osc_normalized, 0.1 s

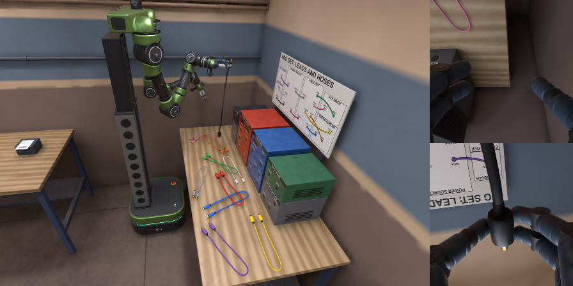R 562 -67 659, 99 13 -11, -13 99 0, 19, tips 0 -18 145, 12 17 145, -12 18 145. L 479 293 283, 45 -8 -89, 16 99 0, 61, tips 0 40 146, 12 -38 146, -12 -38 146. Base. Camera 164 -1505 1061, 19 81 -56, 98 -20 4

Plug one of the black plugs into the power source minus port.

[0.007, 0.013, -0.002, 0.000, 0.000, 0.000, 0.94, 0.000, 0.000, 0.000, 0.000, 0.000, 0.000, 0.000, 0.000, 0.000, -0.018, -0.010, 0.018, 0.006, 0.019, -0.068, -0.13, 0.000, 0.038, 0.000, 0.000, -0.032, 0.000, 0.000, -0.032, 0.000, 0.000, 0.000, 0.000]
